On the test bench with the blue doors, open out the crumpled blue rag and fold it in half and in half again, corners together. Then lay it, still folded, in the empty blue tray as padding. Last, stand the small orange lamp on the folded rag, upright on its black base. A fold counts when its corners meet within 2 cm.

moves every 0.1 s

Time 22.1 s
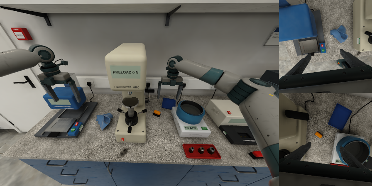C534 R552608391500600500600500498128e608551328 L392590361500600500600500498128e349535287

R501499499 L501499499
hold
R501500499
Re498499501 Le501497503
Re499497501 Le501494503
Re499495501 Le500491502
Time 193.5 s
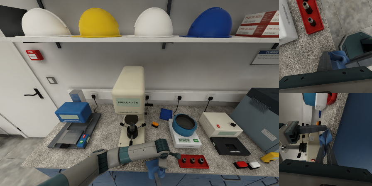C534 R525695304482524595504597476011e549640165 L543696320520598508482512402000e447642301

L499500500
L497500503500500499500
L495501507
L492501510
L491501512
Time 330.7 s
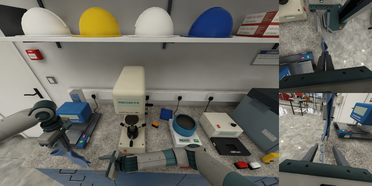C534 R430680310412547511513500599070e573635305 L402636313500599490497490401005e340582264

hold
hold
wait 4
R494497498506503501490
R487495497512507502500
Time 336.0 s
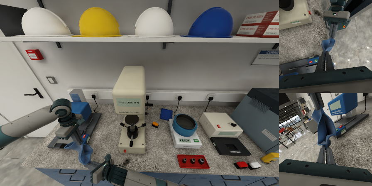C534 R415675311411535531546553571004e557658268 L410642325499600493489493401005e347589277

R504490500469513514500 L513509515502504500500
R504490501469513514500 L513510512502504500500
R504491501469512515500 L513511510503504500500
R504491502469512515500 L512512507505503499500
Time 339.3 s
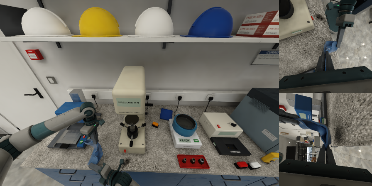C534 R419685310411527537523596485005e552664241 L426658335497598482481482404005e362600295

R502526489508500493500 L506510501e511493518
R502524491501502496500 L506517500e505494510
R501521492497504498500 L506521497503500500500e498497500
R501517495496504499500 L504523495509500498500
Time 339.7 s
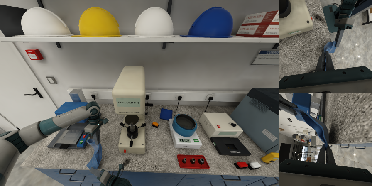C534 R419692307413530539528595491004e551664237 L428662335495597475481474405005e365598299

R501511496 L502524492516500497500
R501505498 L500523489522500495500
L499522487527500494500e470507450
R501499499499500500500 L499519487528500494500e471506447
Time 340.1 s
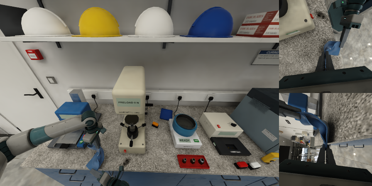C534 R420695307414531541528595487004e550664235 L428670333498600491481491402005e358599289

L500512490521500495500
R501499499 L501506494
hold
hold
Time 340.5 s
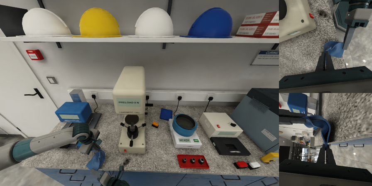C534 R420696307414531540528595486004e550664236 L428674331503599513481513403005e353600280

hold
hold
hold
hold
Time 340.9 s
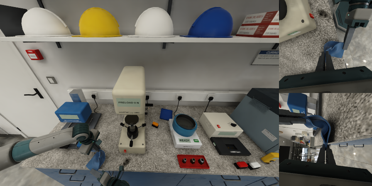C534 R420696307414531540528595486004e550664235 L428674331503599513481514403005e353600279

hold
R500499499 L501498499
hold
hold
L501492502494500502500
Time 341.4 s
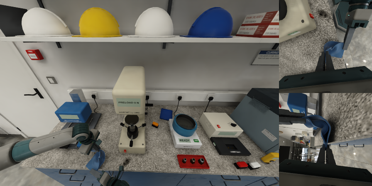C534 R420696307414531540528595486004e550664235 L428674330503599513481513403005e353600279

L502485505487500504500
L503478508480500505500
L504475509477500505500
L504473509476501505500
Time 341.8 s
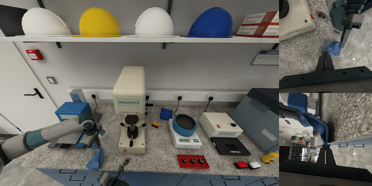C534 R420696307414531540528595486004e549664235 L428668333499600493481493402005e358600288

L505473509477501505500e529491545
L505482509481501504500e526489540
L506493510486500504500e522491532
L505506509
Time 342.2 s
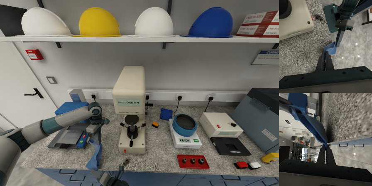C534 R419696306414531540528595487004e549664235 L429663336495597475481474405005e366597301

L505514509
L505518508
L505521508501500500500
L505521508
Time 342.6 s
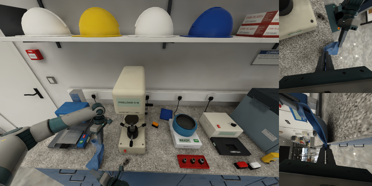C534 R419696306414531540528595486004e549664235 L430669339494596472481471406005e370599304

L505522508
L505521508502500500500
L505520507
L504515505
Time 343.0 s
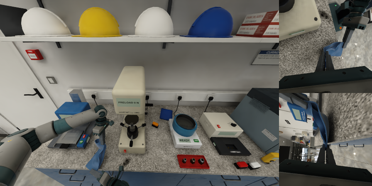C534 R419696306414531540528595486005e549664235 L432676342494596473481472406005e372602304

hold
hold
hold
hold
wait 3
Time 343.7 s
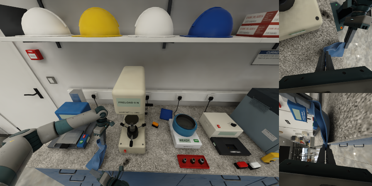C534 R419696306414531540528595486005e549664235 L432678343494596474481473406005e373603305

L499498493509500498500
L497497487518500496500
L495495481526500494500
L495493478529500493500
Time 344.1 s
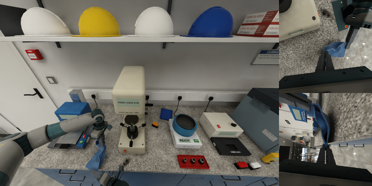C534 R419696306414531540528595486004e549664234 L431678340496599488480487403005e366602297

L496492478530500493500
L496492479530500493500
L496492479530499493500
L495493479530499493500
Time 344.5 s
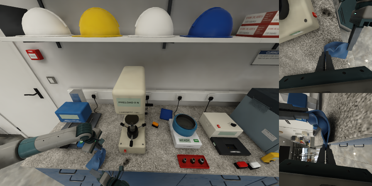C534 R420696307414531540528595486004e550664235 L429676334503598520481520404005e353600281

L495493478530499494500
L494493478530499494500
L494496478528498494500
L494501479525498495500
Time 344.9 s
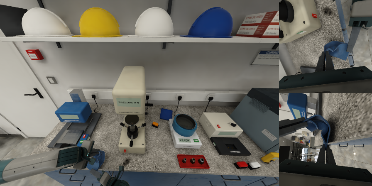C534 R420696307414531540528595486004e550664236 L427675328508586550485550415005e345597263

L495509481520498496500
L496516483515498498500
L497515488509499499500
hold
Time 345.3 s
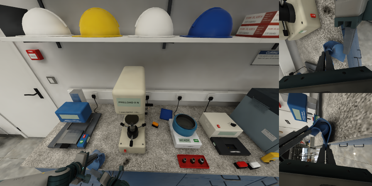C534 R420696307414531540528595486004e550664236 L425679322510576565489565425005e343599253

hold
L501500499501500500500
hold
hold
hold
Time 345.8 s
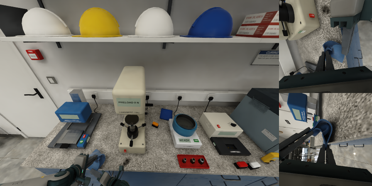C534 R420696307414531540528595486005e550664236 L425680322510575566489567426005e343599252

L500503494503500500500
L500506488506500499500
L500509482508500499500
L500509480508499499500
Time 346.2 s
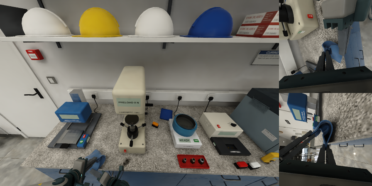C534 R420696307414531540528595486005e550664235 L425682318510571570490570430005e343600249

L500509478507499499500
L500508479506500499500
L500506484
hold
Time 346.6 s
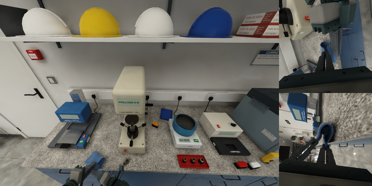C534 R420696307414531540528595486004e550664236 L424685313511567574490575434005e344602244

L500500496501500500500
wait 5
L501499500
hold
hold
